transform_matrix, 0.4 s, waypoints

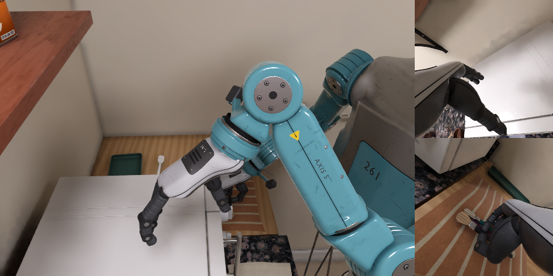R 306 -325 919, 0 2 -100, 91 -41 0, 0, tips 18 35 106, 19 55 108, 7 45 65. L 549 -4 1317, 0 0 -100, -100 0 0, 96, tips 15 12 123, 21 -106 124, 4 -106 125. Base. Camera 652 301 1704, -32 -73 -60, -92 40 0
right matrix: 0.413 0.911 0.005 0.306 0.911 -0.413 0.017 -0.325 0.018 -0.003 -1.000 0.919; gripper: 0.000; thumb: 0.018 0.035 0.106; index: 0.019 0.055 0.108; middle: 0.007 0.045 0.065
left matrix: 0.000 -1.000 0.000 0.549 -1.000 0.000 0.000 -0.004 0.000 0.000 -1.000 1.317; gripper: 0.096; thumb: 0.015 0.012 0.123; index: 0.021 -0.106 0.124; middle: 0.004 -0.106 0.125
base: 0.000 0.000 0.000

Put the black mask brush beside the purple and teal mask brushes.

right matrix: 0.412 0.911 0.005 0.306 0.911 -0.412 0.017 -0.325 0.017 -0.003 -1.000 0.918; gripper: 0.005; thumb: 0.018 0.031 0.106; index: 0.018 0.060 0.108; middle: 0.007 0.044 0.066
